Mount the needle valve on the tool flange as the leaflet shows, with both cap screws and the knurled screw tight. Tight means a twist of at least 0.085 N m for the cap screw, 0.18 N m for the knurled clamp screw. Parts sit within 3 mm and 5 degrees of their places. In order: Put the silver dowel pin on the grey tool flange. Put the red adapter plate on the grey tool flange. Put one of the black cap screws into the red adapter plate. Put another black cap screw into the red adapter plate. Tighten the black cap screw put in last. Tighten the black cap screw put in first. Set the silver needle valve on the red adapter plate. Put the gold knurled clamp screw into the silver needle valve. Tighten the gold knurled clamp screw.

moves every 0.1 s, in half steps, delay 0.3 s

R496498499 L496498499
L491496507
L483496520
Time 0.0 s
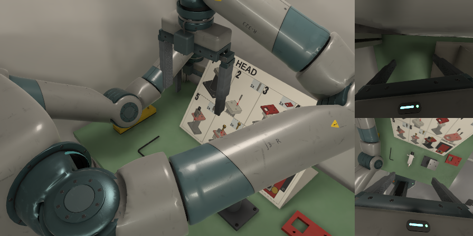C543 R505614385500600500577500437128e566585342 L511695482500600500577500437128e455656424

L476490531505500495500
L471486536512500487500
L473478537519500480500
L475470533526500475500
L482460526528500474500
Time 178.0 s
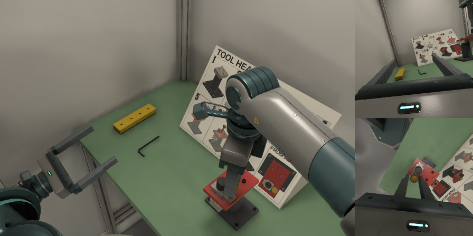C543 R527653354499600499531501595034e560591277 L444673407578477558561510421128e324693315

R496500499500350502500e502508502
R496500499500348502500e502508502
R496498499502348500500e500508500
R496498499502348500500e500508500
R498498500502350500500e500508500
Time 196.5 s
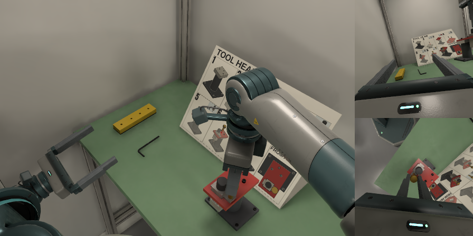C543 R527653355499600500539500592026e560591277 L444673407578477558561510421128e324693315

hold
hold
hold
hold
R496498499500472500515
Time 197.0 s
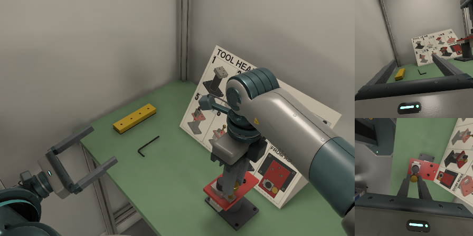C543 R527653355500600500571501571025e560590277 L444673407578477557561510421128e324693315

R496498499500440500509
R496498499500402500500
R498498500500376500500
R498498500500360500500
R498498500500352502500
R498498500500350502500e500506502
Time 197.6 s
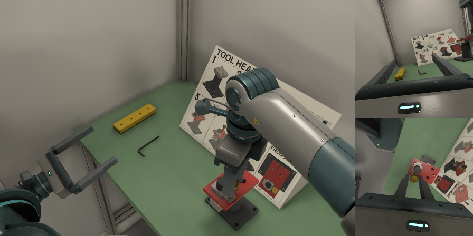C543 R527653355500600499550501587034e560590277 L444673407578477557561510421128e324693315

R498498500502350502500e500502500 Le502502500
R498498502502384500500
R498496500502428500500
hold
R498498500
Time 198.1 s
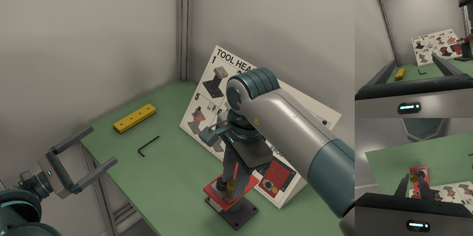C543 R527654355499600499453501588034e560592278 L444673407578477558561510421128e324694316

hold
hold
R496498499500530500466
R494496499500562500500
R494494497498600498500
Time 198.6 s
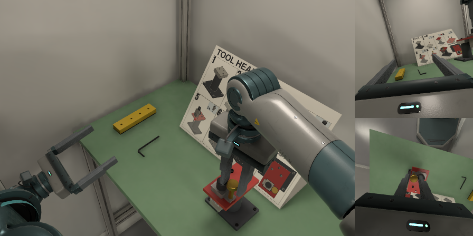C543 R527653355499600499428500569034e560592277 L444673407578477557561510421128e324693315

R494494499498626498500e500490500
R496494499498642498500e500488500
R498494502500650498500e498486498
R498494502500652498500 Le502498502
R498496500498652498500
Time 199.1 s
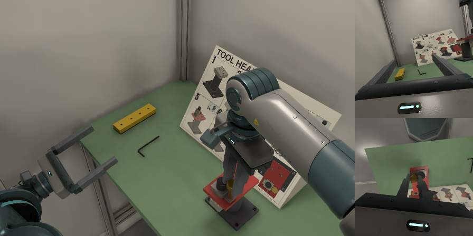C543 R527653354499600499465501594026e560592278 L444673407578477558561510421128e324693315

R496496499498618500500
R496498499498574500500
hold
hold
hold
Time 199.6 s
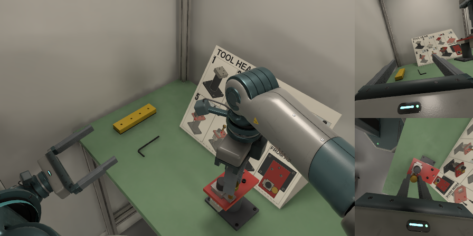C543 R527653355500600500560500580026e560590277 L444673407578477557561509421128e324693315

hold
R498498498500454500514
R498498498500406500509
R498498498500368502500
R498498498500356502500
